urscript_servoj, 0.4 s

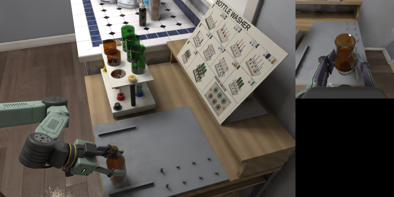R joints -28 62 72 133 -21 -113 -68, 715 -195 906, 79 -1 -62, -1 -100 0, 55. Torso joints 620. Base. Camera 689 -602 1582, 21 68 -70, 96 -29 1
servoj([-0.4852, 1.0852, 1.2633, 2.3129, -0.3621, -1.9794, -1.1937])
rq_move(138)
set_torso([0.620])
set_base([0.000, 0.000, 0.0000])

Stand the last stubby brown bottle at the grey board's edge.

servoj([-0.4921, 1.0767, 1.2756, 2.3115, -0.3527, -1.9687, -1.1924])
rq_move(157)
set_base([0.000, 0.000, -0.0002])
